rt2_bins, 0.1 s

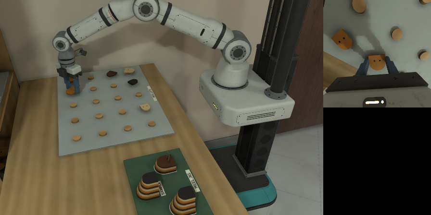R 748 -166 30, 0 0 -100, -67 75 0, 48. Base. Camera 630 1005 709, -20 -79 -58, -97 25 0

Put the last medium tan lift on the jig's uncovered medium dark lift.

0 128 128 134 128 128 128 170 128 128 128
